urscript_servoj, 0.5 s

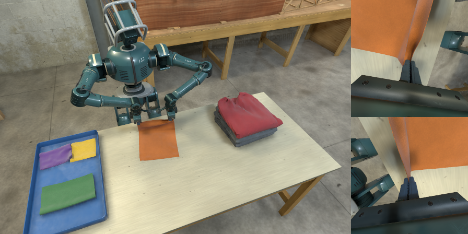R joints 96 21 -116 116 -84 64 8, 304 -43 908, -18 2 -98, 97 -13 -18, 2. L joints 91 45 -112 118 -90 76 -26, 337 172 906, -18 3 -98, -97 14 19, 2. Torso joints 440. Base. Camera 1325 -137 1938, -67 24 -70, 33 94 0
servoj([1.6759, 0.3580, -2.0304, 2.0206, -1.4708, 1.1183, 0.1398]) # right
rq_move(250) # right
servoj([1.5854, 0.7801, -1.9538, 2.0651, -1.5681, 1.3193, -0.4479]) # left
rq_move(249) # left
set_torso([0.440])
set_base([0.000, 0.000, 0.0000])

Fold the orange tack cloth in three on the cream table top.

servoj([1.6403, 0.3637, -2.0196, 1.8443, -1.3516, 1.1488, -0.0674]) # right
rq_move(245) # right
servoj([1.5465, 0.6990, -1.9336, 1.8533, -1.4793, 1.3517, -0.5948]) # left
rq_move(246) # left
set_base([0.000, 0.000, 0.0001])
